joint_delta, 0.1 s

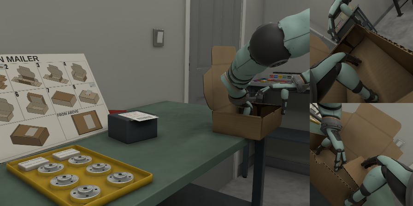R joints 24 40 -45 118 20 -60 76, 457 -87 74, 30 31 -90, 90 21 38, 81, tips 12 -14 102, 18 87 104, 3 91 105. L joints 64 37 -78 77 112 -45 -32, 486 40 12, 1 -3 -100, -15 99 -3, 81, tips 12 10 102, 18 -88 105, 2 -89 105. Torso joints 319. Base. Camera 68 985 276, 65 -74 -18, -75 -66 0

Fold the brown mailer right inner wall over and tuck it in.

R585540451499646438432500t502506502i500495502m500499500 L493491499484504497489491t501495501i500499500m501506502 T499 B500500500
